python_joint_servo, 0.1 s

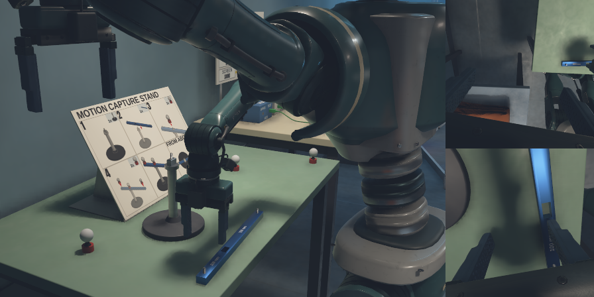R joints 77 -9 -109 89 -102 74 -3, 305 124 51, 0 0 -100, -97 -26 0, 70. L joints 25 111 -2 117 118 -101 24, 295 414 388, 0 0 -100, 0 -100 0, 110. Torso joints 444. Base. Camera -262 786 507, 59 -75 -29, -79 -62 0
right.servo_j([1.353, -0.161, -1.895, 1.547, -1.787, 1.286, -0.060])
right.gripper.move(0.070)
left.servo_j([0.431, 1.938, -0.041, 2.036, 2.062, -1.768, 0.426])
left.gripper.move(0.110)
torso.move(0.444)
base.move(0.000, 0.000, 0.000)

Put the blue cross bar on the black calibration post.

right.servo_j([1.360, -0.144, -1.895, 1.583, -1.791, 1.289, -0.039])
